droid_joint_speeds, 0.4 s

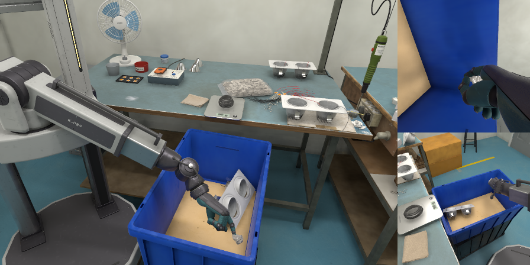R joints -47 63 94 -63 -34 28, 564 382 623, 51 -43 -75, 64 76 0, 0, tips 33 78 94, 29 111 115, 5 29 75, -8 26 70, -19 29 63. Torso joints 542. Camera 1016 22 1387, -71 46 -54, 54 84 1

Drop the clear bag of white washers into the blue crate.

[0.06, 0.07, -0.031, 1.04, 0.15, -0.48, 1.00, 0.000, 0.000, 0.000, 0.000, 0.000, 0.000, 0.000, 0.000, 0.000, 0.000, 0.000, 0.000, 0.000, 0.000, 0.000, 0.000]
